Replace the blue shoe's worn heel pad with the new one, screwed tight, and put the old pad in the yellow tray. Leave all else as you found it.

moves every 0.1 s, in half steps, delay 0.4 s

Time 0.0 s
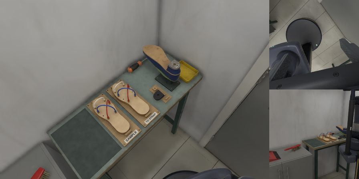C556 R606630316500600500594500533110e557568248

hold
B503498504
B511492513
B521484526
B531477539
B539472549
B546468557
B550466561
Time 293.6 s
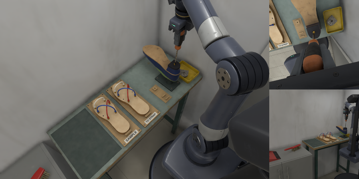C556 R539642403500600500572500569029e561598323

hold
hold
hold
R499504502
hold
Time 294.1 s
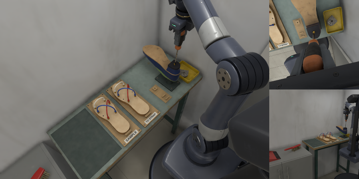C556 R539642402500600500572500569029e561598322

R499502502
hold
hold
hold
R503504499
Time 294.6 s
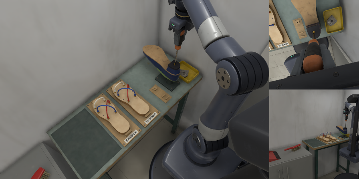C556 R539642403500600499572500569029e561598323

hold
R500502500
hold
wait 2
R500504500
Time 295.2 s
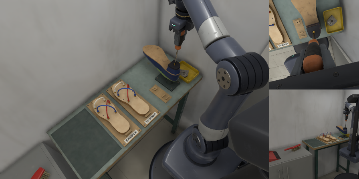C556 R540642402500600500572500569029e561598323

hold
R500502500
R502502501
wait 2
R502504501
hold
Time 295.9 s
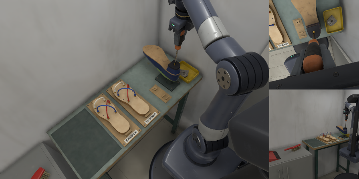C556 R539642403500600500572500569029e561598323

hold
R500502500
hold
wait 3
R500504500
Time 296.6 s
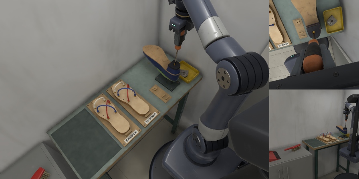C556 R539642403500600500572500569029e561598323

hold
hold
R500498500
R500496500
R498496499501500498500
R498496499
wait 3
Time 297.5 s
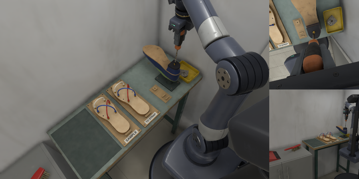C556 R539642403500600500572500569029e561598323

hold
R501498498
hold
hold
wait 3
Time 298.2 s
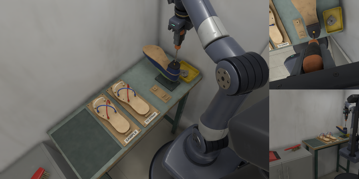C556 R539642402501600500572499569029e561598323

R502498501
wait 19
R503500499
R503502499
R502504501
R500504500
R500504500
R500504500
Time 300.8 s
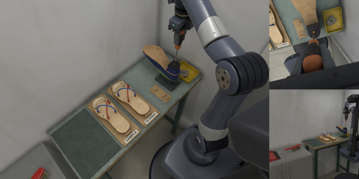C556 R539642402501600500572499569029e561598323

hold
hold
R500500500
hold
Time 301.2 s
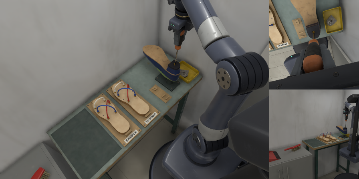C556 R539642403501600500572499569029e561598323

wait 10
R500502500
hold
R500502500500504500500
R500504500500510500500
R500504500500514500500
R500502500500516500500
R500502500500516500500
R502502501500516500500
R502502501500516500500
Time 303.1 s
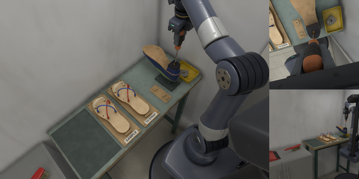C556 R539642402501600500575499566029e561598323

R502504501500518500500
R502504501500518500500
R502502501500516500500
R500502500501516498500
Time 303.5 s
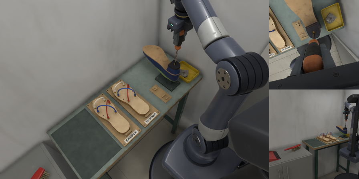C556 R539642402501600500583499556029e561598323

R500502500501516498500
R502504501500516500500
R502504501500516500500
R502502501500518500500
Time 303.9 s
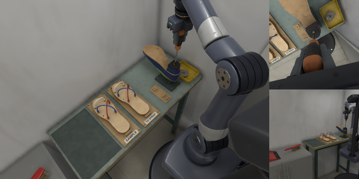C556 R539642403500600500589500545029e561598323

R500502500501518498500
R500502500501516498500
R502504501500516500500
R502504501500516500500
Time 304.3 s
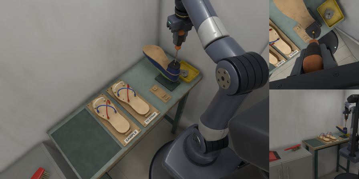C556 R539642402500600499594500534029e561598323

R502502501500516500500
R501502498501516498500
R501502498501518498500
R501504498501516498500
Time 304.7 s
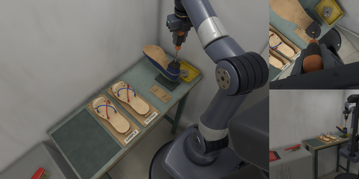C556 R539642402500600499597500522029e561598323

R503504499500516500500
R501502503498516499500
R503502504498516499500
R502502501500516500500
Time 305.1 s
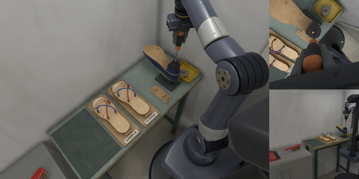C556 R539642402501600500599499510029e561598322

R500502500501518498500
R500502500501516498500
R502504501500516500500
R502504501500516500500
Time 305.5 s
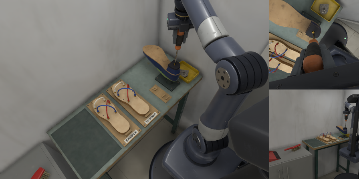C556 R539642403500600499600500498029e561598323

R500502500501516498500
R500502500501516498500
R502502501500516500500
R502504501500516500500
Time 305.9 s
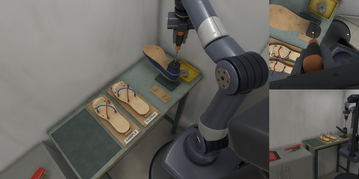C556 R539642402500600499599500486029e561598323

R502504501500516500500
R500502500501516498500
R500502500501516498500
R502502501500516500500
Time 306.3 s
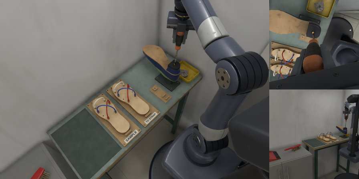C556 R539642402500600499597499474029e561598323

R502504501500516500500
R500504500501516498500
R500502500501516498500
R502502501500516500500
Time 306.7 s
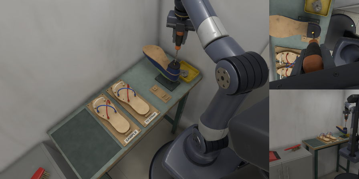C556 R539642402501600499593499463029e561598323

R502504501500516500500
R502504501500516500500
R500502500501516498500
R500502500501518498500
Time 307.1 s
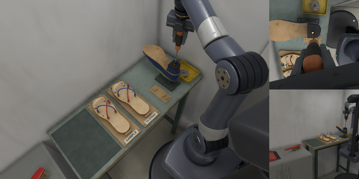C556 R539642402501600499588499452029e561598323

R502502501500516500500
R502504501500516500500
R502504501500516500500
R500502500501516498500
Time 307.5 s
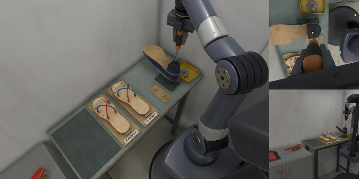C556 R539642402501600499581499441029e561598323

R500502500501516498500
R502502501500516500500
R502504501500516500500
R502504501500516500500
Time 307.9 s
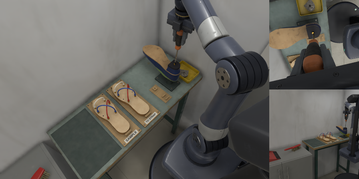C556 R539642402500600499573499432029e561598323

R500502500501516498500
R500502500501516498500
R502504501500516500500
R502504501500518500500
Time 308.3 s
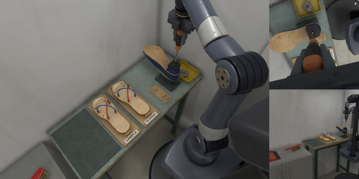C556 R539642402500600499564499423029e561598323

R502502501500518500500
R500502500501516498500
R500504500501516498500
R502502501500516500500
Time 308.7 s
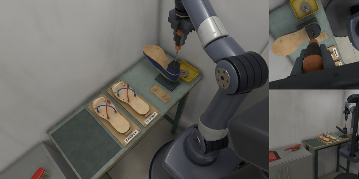C556 R539642402500600498554499416029e561598323

R502502501500516500500
R500504500501516498500
R501502498501516498500
R503502499500516500500
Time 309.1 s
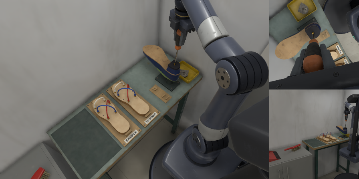C556 R539642402500600499543499410029e561598323

R503504499500516500500
R503504499500516500500
R501502498501516498500
R499502502499516497500
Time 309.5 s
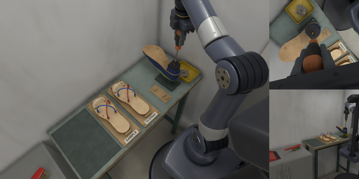C556 R539642402500600499532499405029e561598323

R501502503498516499500
R503502499500516500500
R502502501500516500500
R501502498501516498500
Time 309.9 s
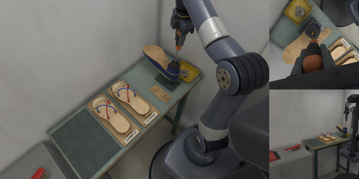C556 R539642402500600499520499402029e561598323

R501502498501516498500
R503504499500516500500
R501502503498516499500
R501502503498516499500
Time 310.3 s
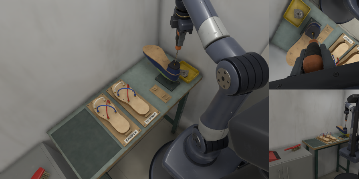C556 R539642402499600499508499400029e561598323

R501502498501516498500
R500502500501516498500
R503502499500516500500
R503502499500516500500
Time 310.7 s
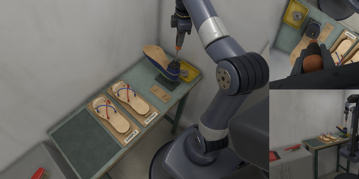C556 R539642402499600499496499400029e561598323

R501502498501516498500
R500502500499512497500
R502502501498506499500
hold
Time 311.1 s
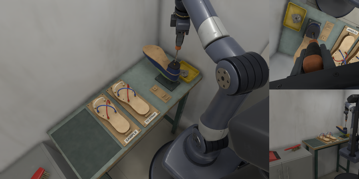C556 R539642402499600499485499401029e561598323

hold
hold
R500498500500500500500
R500496500
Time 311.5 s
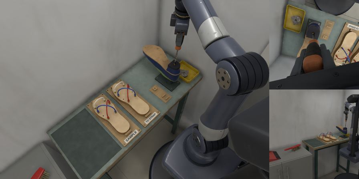C556 R539642402499600499477499403029e561598323

R500492500
R501492498
R501494498
hold
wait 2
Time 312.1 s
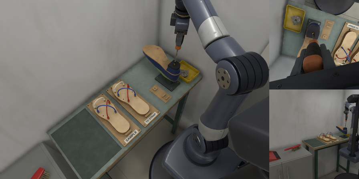C556 R539642402499600499477499403029e561598323

R500500500500480500500
R500500500500446500500
R500498500500422500500
R500498500500414500500
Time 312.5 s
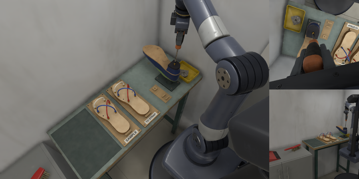C556 R539641402499600499477499403029e561598323

R502500501500414500500
R502500501500414500500
R501500498500416500500
R501500498500414500500
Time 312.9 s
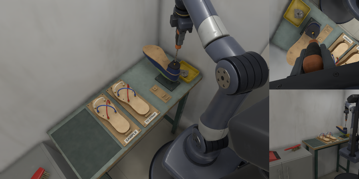C556 R539641402500600499528499404029e561598323

R504498502499414502500
R504498502499414502500
R500500500500416500500
R498500499501416498500
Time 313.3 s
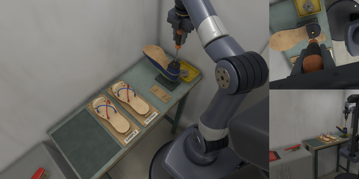C556 R539641402501600499580499441029e561598323

R502500501500416500500
R501500498500414500500
R501500498500414500500
R500498500500414500500
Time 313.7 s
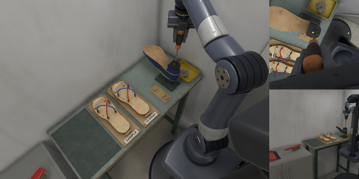C556 R539641403501600499600499493029e561598323

R502498501500432500500
R503500499500470500500
R501500498
R500498500500500500500
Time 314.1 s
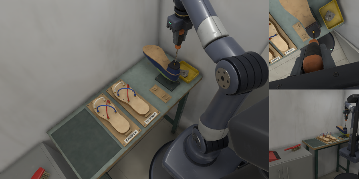C556 R539641403501600500578499562029e561598323

R500498500
hold
hold
hold
R500502500
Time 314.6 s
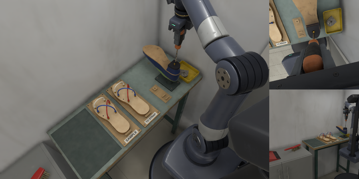C556 R539641403501600500569499572029e561598323

R500504500
R501504498
R501504498
R502504501
R502504501
hold
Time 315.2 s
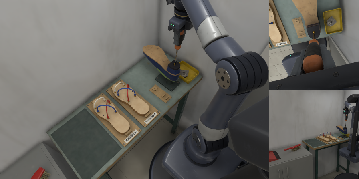C556 R539642403501600500569499572029e561598323

hold
hold
hold
hold
hold
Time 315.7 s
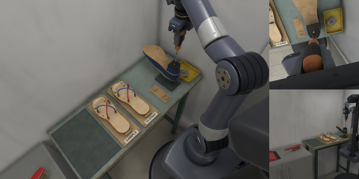C556 R539642403501600500569499572029e561598323

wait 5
R500498500
R500496500
R500494500
R500492500
hold
hold
hold
hold
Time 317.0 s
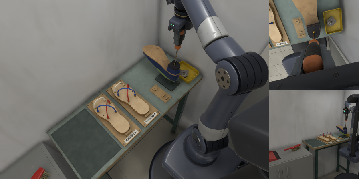C556 R539641403501600500569499572029e561598323

hold
hold
hold
hold
hold
hold
hold
hold
R500498500
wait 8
R500502500
R500504500
R500504500
R501504498
R501504498
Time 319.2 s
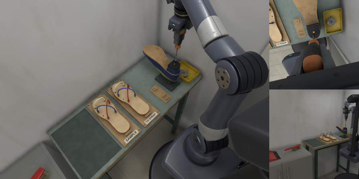C556 R539641403501600500569499572029e561598323

R501504498
R502504501
hold
hold
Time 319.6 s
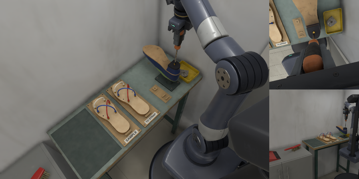C556 R539642403501600500569499572029e561598323

R500504500
hold
hold
hold
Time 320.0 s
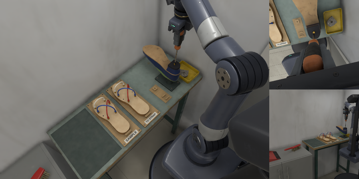C556 R539642403501600500569499572029e561598323

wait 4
R500498500
R500496500
R500494500
R500492500
hold
hold
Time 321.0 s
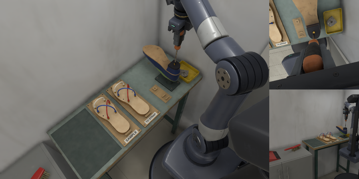C556 R539642403501600500569499572029e561598323

hold
hold
R503498499502516501500
R503498499502544501500
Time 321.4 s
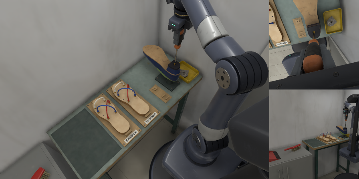C556 R539641403501600500569499572029e561598323

R500498500500562500500
R503500499499566502500
R503500499499552502500
R500498500500524500500
hold
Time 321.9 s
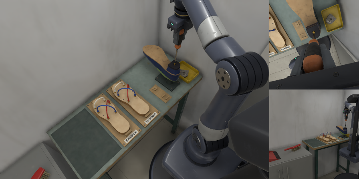C556 R539641403501600500586499550029e561598323

hold
R500500500500500500500
hold
hold
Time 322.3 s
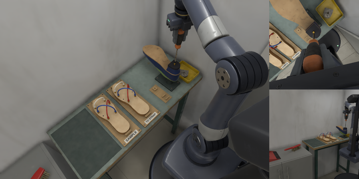C556 R539641403501600500596499528029e561598323

hold
R503498499
R504498497
hold
R503498499
R503498499
hold
R501500498
